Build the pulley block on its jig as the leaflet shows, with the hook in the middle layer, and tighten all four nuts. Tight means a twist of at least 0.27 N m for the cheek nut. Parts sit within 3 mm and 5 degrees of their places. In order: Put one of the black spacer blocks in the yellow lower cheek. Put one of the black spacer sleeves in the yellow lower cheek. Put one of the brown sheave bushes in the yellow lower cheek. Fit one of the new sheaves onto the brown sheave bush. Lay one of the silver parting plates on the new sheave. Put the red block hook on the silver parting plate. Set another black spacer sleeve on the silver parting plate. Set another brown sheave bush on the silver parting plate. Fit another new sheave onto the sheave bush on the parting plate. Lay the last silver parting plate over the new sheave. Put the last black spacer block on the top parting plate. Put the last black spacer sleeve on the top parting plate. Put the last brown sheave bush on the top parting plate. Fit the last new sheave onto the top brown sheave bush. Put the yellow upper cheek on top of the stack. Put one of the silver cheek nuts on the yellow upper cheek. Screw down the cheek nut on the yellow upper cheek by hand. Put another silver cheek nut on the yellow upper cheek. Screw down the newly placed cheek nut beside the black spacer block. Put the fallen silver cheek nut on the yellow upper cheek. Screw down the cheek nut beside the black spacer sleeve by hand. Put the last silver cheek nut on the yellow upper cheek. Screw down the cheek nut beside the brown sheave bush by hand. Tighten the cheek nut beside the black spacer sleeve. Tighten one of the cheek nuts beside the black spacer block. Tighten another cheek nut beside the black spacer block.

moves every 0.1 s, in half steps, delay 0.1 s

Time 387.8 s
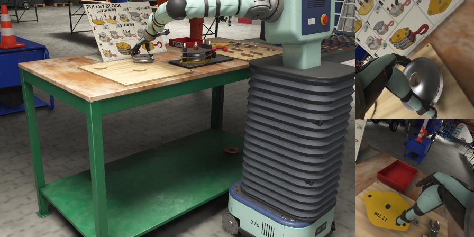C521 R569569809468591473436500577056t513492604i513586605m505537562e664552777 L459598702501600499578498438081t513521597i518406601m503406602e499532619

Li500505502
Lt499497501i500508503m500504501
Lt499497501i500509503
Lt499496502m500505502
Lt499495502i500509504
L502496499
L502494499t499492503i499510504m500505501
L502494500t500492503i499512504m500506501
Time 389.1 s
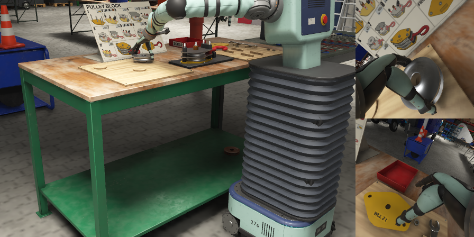C521 R569569809468591473436501577056t513492604i513586605m505537562e665552777 L460597702501600499578498438081t513518599i518405601m503407604e499531619

L502480500t499485504
L504466501t499484504i499515504m500509501
L506452501t499483505i499516505
L510438500
L525426500
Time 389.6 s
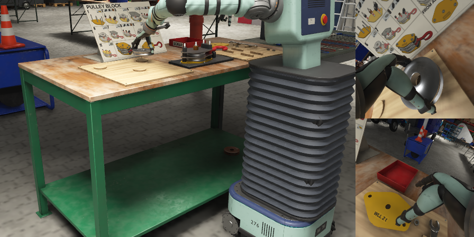C521 R569569809468591473436501577056t513492604i513586605m505537562e665552777 L460589702501600499578498438081t513518600i518405601m503407603e499528618

L549422501500498500500e504458493
L571428504500496500500
L585446506500496500500
L597466506498496500500
L605480506498494500500
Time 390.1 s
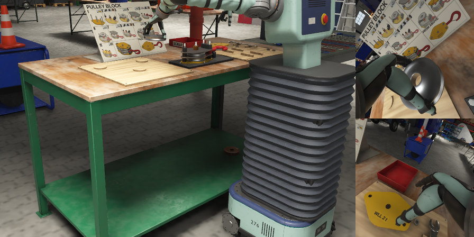C521 R569569808468591473436501577056t513492604i513586605m505537562e665552777 L477572703500600499580499440081t512518599i518406601m503407603e500518614

L609490507500494498500
L607496507500496498500
L603496506499496498500
L603498506499496498500
L596500504
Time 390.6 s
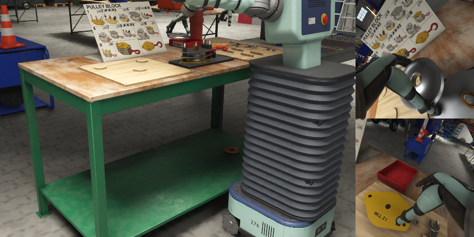C521 R569569808468591473436501577056t513492604i513586605m505537562e664552777 L505571705501600499583499444081t512518599i518406602m503407603e500517619

L583502503498498500500
L567506503
L547512501
L527510500
L511502498
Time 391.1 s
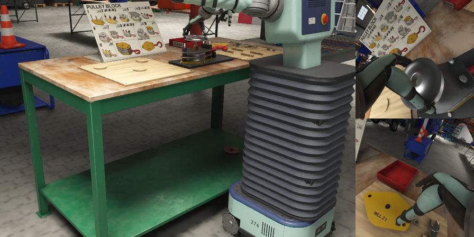C521 R569569809468591473436501577056t513492604i513586605m505537562e664552777 L523574706501600498584498445081t512518599i518406602m503407603e499517631

hold
Lt501483505i498516504m501510502
hold
L500496498504500499500
L497498495509500496500
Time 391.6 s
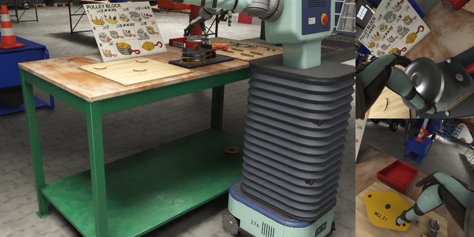C521 R569569809468591473436501577056t513492604i513586605m505537562e664552777 L523574706502600499584498445081t514519599i518407602m503408604e499518632

L497500493
L499504494504500499500
L500506498
L500506498t498483505i499515504
L502506499
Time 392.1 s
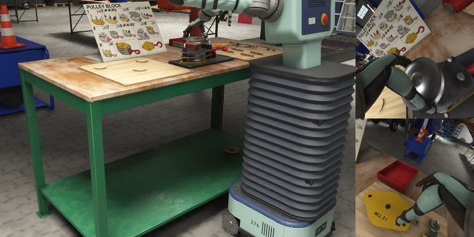C521 R569569809468591473436500577056t513492604i513586605m505537562e665552777 L523576705503600503584499445081t514519599i518407602m503408604e498520629

L502504499
L500504498
L503506497
L503506497
L500504498
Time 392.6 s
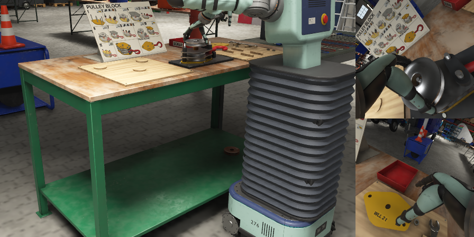C521 R569569809468591473436500577056t513492604i513586605m505537562e664552777 L523579705503600503584499445081t513519599i518407602m503408604e498522629

L500504498
L502506499
L502506499
L502504499t498483505i499514504m502509501
L502504499
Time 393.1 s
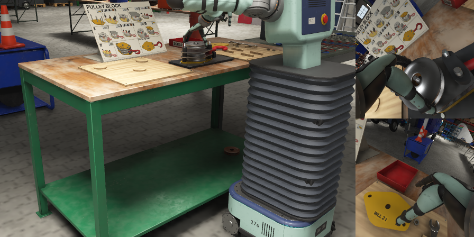C521 R569569809468591473436501577056t513492604i513586605m505537562e664552777 L523582705503600503584499445081t513519599i518407602m503408604e498523629

L500504498
L502502499
L502504499
L502504499
L500504498
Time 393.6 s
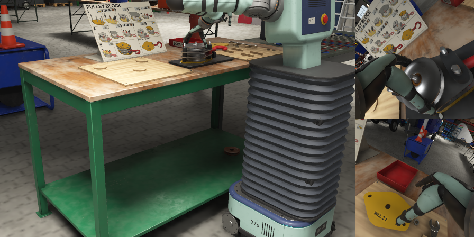C521 R569569809468591473436500577056t513492604i513586605m505537562e664552777 L523584705503600503584499445081t512519599i518407602m504408604e498525630

L500502498
hold
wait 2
R502500499t500506500i500495500 Lt499491504i499507503m500505501
R504504501500500502500 L502496499t500499500i500500501m500500501
R507508504t500505500i500495500 L502490499t500500499i500499499m500499499
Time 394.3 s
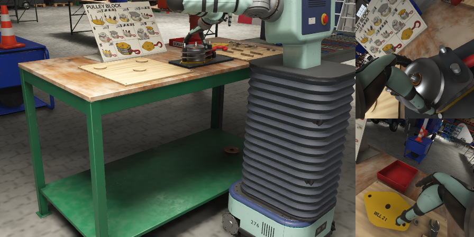C521 R570569809468591473436500577055t513493604i513585605m505537562e665552777 L523585705504600503584499445081t512519599i518406602m504408604e498526630

R507508504498500501500t500505500i500495500 L503482497t500500499i500499499m500498499
R509510504497500503500i500495501 L503466497t500502499i500500499m500498498
R509512506t500510501i500489501m500500498 L502450500t500503498i500496497m500497498
R511514507497502503500t500503500i500497500m500500499 L507442524502502499500t499507495i500489492m500490493e502466519
R511516505497502505500t500509500i500491500m500500498 L512442552503504497500t499508494i500486490m500487491
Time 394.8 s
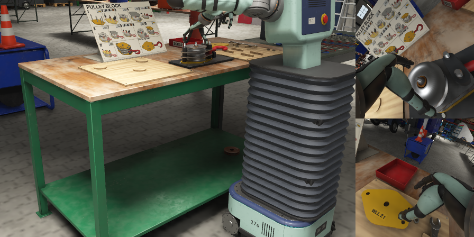C521 R571573810466589471436500577041t513502605i513575606m505537562e666554776 L523578705503600503584499445081t512522598i518406602m503405602e498522629

R511518507497500505500t500497499i500504499m500500501 L518460574506506493500t501506495
R511518507497500505500t500496500 L520480589508508492500m500495496
R511520507495500505500 L521490593510510492500
R511520507495500505500i500503500 L521494593512510493500
R511518505497502503500 L521496593512510493500t500499500
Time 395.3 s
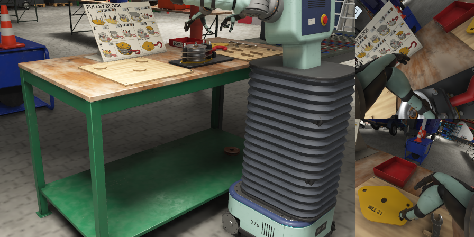C521 R574578812461586468436501577041t513503605i513575605m505537562e669559775 L528570726510599508580497440081t513529592i518393593m503393594e500520645

R511516505497502503500 L521500593512510493500i499500500
R509514506497500503500 L523502596512510491500
R509512506497500503500 L523506596512512491500
R507512504 L521510593514512491500
R506510501500500502500 L519512593514510491500
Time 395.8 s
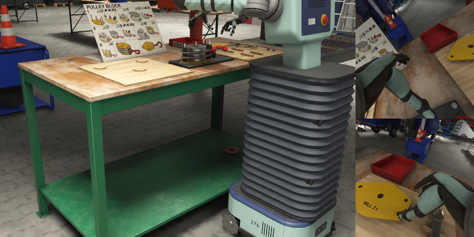C521 R576584815458584465437501578042t513502605i513577605m505537562e671562773 L534570753520597515573496432081t513528592i518393592m503393594e506527664

R506508501 L520514589512510493500
R504506499 L521522585512510493500
R502502499 L519536578512508493500
L515550567512506494500
L508554545509506496500
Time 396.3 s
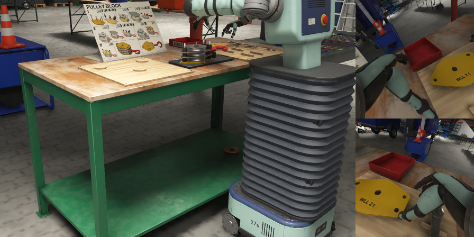C521 R578587816457583465437501578042t513502605i513577605m505537562e671563772 L540576778530593521566496425081t513528592i517393592m503393594e518536679

L501548521
L499530506
L499508498504500501500
hold
hold
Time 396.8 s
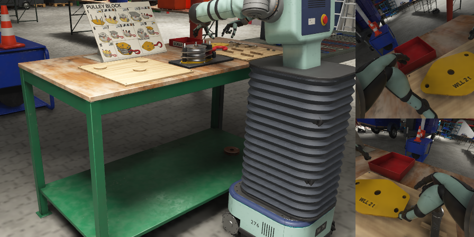C521 R577587816457583465437501578042t513502605i513577605m505537562e671563772 L542586786532592524563498423081t513528592i517393592m503393594e523543683

hold
hold
R499494496 L499498496
hold
R499496496
R499496496
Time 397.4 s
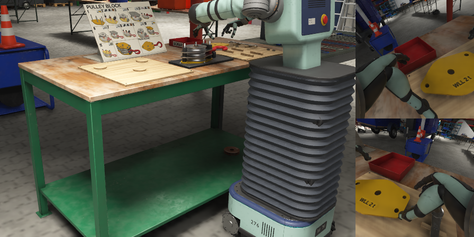C521 R577586816457583465437501578042t513502605i513577605m505537562e671563772 L542586785532592525563499423081t513528592i517393592m503393594e523543683

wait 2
Li500501501m500501500
Lt500497504i499505504m500513503
Lt502491507i497511508m500548499
Lt502486510i496516510m501562482
Lt501485509i496514508m502554466
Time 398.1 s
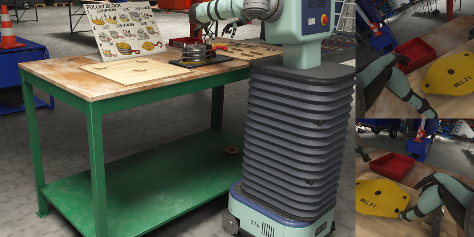C521 R577586815457583465437501578042t513502605i513577605m505537562e671563772 L542586785532592525563499423081t513525595i516397596m503409597e523543683

Lt500490505
Lt498494502
Lm500502494
Lm500501498
hold
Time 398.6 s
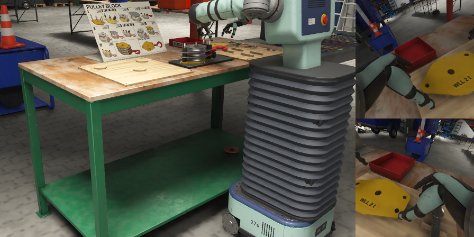C521 R577586815457583465437501578042t513502605i513577605m505537562e671563772 L542586785532592525563499423060t513510603i513411604m505463562e523543683

hold
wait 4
R500506498 L499508496t500492502i500508502
R499518498 L499520496t500486502i500514502
R499528498 L501528496t500484501i500516501e507510504
R500532498 L501532496i500512500
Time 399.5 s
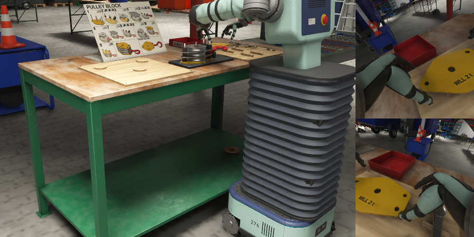C521 R577590816458583465437501578042t513502605i513577605m505537562e671564772 L541590785532592525563499423046t513501605i513421606m505464562e523545683

R500532498 L501534496t500491500i500510500
R500530498 L499530496t500495500i500505500
R500524498 L499522496t500495500i500505500
R499514496 L499514496t500498500i500504500
R499506496 Lt500497500
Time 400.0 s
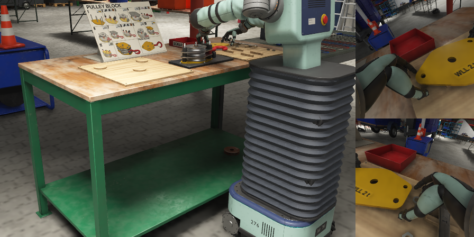C521 R577599816457583465437501578042t513502605i513577605m505537562e670568770 L541599785532592525563499423028t513489605i513434605m505464562e525549683

Lt500497500
Li500504499
L500498498t500489498i501512498m500500498
Lt500498500i500502500m500499500
L501496496i500497501m500500501
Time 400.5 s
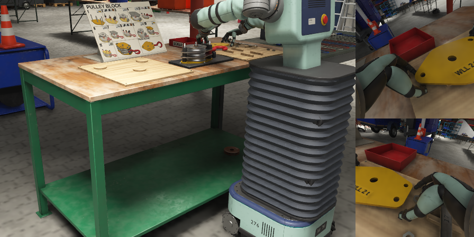C521 R577599816457583465437501578042t513502605i513577605m505537562e670569769 L541599785532592525563499423018t513483604i513442604m505464561e525549683

Li500493501m500500501
Lt500503500i500496500
R497494493 L504496499
R492494490 L506496501t500501500
R490496489 L505496503
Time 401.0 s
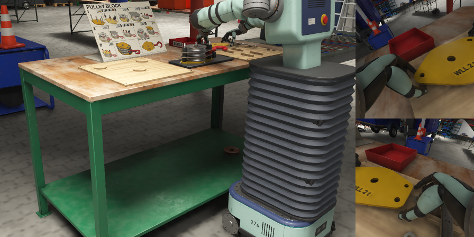C521 R577599815457583465437501578042t513502605i513577605m505537562e670569769 L542599786532592525563499423023t513486605i513436605m505463562e525549683

R490496489 L505498503
R492496490 L505498503
R494496492 L506496501
R494496492 L504496501
R494496492t500502500i500496500 L504496501
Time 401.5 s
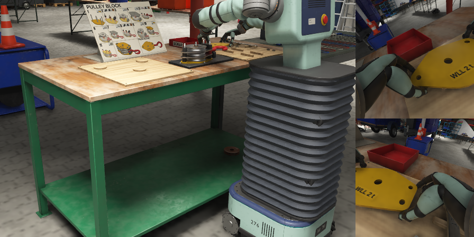C521 R574599814458583465437501578043t512501605i513577605m505537562e668569769 L543599787532592524563499423024t512486605i513436605m505463562e527549685

Rt501504500i500495500m500500498
Rm500500497 L500496498t502498500
Ri501496501 Li500501500
Rt502503501i501497501m500500497
Rt502502501i501498501m500500499
R497494493t502504501i501496501 L502496499t503497499
R496494493t502507500i501494500m500500499 L504496501i500502500
